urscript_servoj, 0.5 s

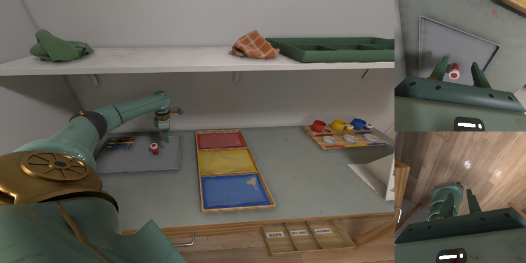R joints 40 59 -49 127 102 -119 97, 361 -270 143, 5 0 -100, 0 -100 0, 30. L joints 46 67 -44 71 105 -101 -11, 446 561 122, 0 0 -100, -64 -77 0, 55. Torso joints 381. Base. Head 41 39. Camera 116 58 629, 58 51 -63, 66 -75 0
servoj([0.7008, 1.0229, -0.8580, 2.2217, 1.7778, -2.0739, 1.6886]) # right
rq_move(186) # right
servoj([0.8061, 1.1654, -0.7639, 1.2378, 1.8316, -1.7653, -0.1878]) # left
rq_move(128) # left
set_torso([0.381])
set_base([0.000, 0.000, 0.0000])
set_head([0.7223, 0.6822])

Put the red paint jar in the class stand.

servoj([0.7018, 1.0220, -0.8587, 2.2212, 1.7786, -2.0751, 1.6896]) # right
servoj([0.8066, 1.1644, -0.7639, 1.2356, 1.8313, -1.7656, -0.1890]) # left
set_base([-0.036, 0.035, 0.0000])
set_head([0.7212, 0.6824])
